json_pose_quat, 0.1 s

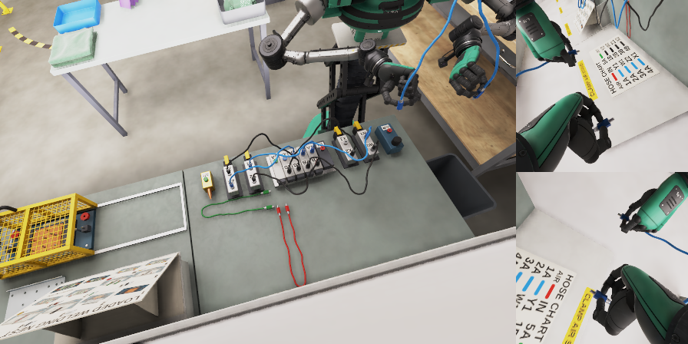R 534 -117 413, 94 -32 -8, 33 93 16, 2, tips 19 34 106, 18 58 107, 6 45 62, -10 43 55, -22 42 50. L 525 113 407, 91 38 -19, -39 92 -2, 3, tips 19 -34 106, 18 -57 108, 7 -45 63, -10 -43 56, -22 -42 51. Base. Camera 990 -513 992, -46 -4 -89, 8 99 -9
{"right": {"position": [0.534, -0.117, 0.413], "rotation": [0.677, 0.179, 0.712, -0.055], "gripper": 0.002, "thumb": [0.019, 0.034, 0.106], "index": [0.018, 0.058, 0.107], "middle": [0.006, 0.045, 0.062], "ring": [-0.010, 0.043, 0.055], "little": [-0.022, 0.042, 0.050]}, "left": {"position": [0.525, 0.113, 0.407], "rotation": [0.627, -0.162, 0.753, 0.119], "gripper": 0.003, "thumb": [0.019, -0.034, 0.106], "index": [0.018, -0.057, 0.108], "middle": [0.007, -0.045, 0.063], "ring": [-0.010, -0.043, 0.056], "little": [-0.022, -0.042, 0.051]}, "base": [0.000, 0.000, 0.000]}

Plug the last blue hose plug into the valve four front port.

{"right": {"position": [0.532, -0.135, 0.418], "rotation": [0.708, 0.108, 0.697, -0.025], "gripper": 0.000, "thumb": [0.019, 0.042, 0.102], "index": [0.020, 0.050, 0.103], "middle": [0.006, 0.045, 0.063], "ring": [-0.010, 0.042, 0.056]}, "left": {"position": [0.526, 0.105, 0.411], "rotation": [0.663, -0.106, 0.737, 0.077], "gripper": 0.000, "thumb": [0.020, -0.043, 0.102], "index": [0.020, -0.049, 0.102]}}
